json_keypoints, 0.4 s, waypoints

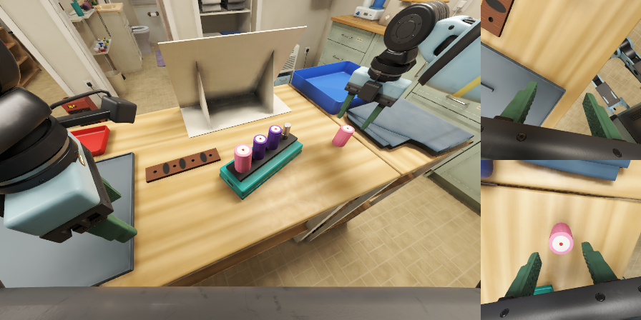R 600 -326 98, 0 1 -100, -75 -66 -1, 58. L 306 184 146, 0 0 -100, -75 -66 0, 66. Base. Head 0 51. Camera 216 0 381, 63 0 -77, 0 -100 0
{"right": {"points": [600.1, -326.6, 218.1, 629.8, -300.0, 98.3, 571.1, -351.9, 97.9]}, "left": {"points": [306.3, 183.7, 265.6, 274.0, 155.2, 145.6, 338.6, 212.2, 145.6]}, "base": [0.0, 0.0, 0.000], "head": [0.000, 0.885]}

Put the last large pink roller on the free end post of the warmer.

{"right": {"points": [602.5, -327.8, 148.2, 632.4, -301.3, 28.5, 573.7, -353.3, 28.0]}, "left": {"points": [306.2, 184.1, 265.4, 273.9, 155.6, 145.4, 338.5, 212.6, 145.4]}}
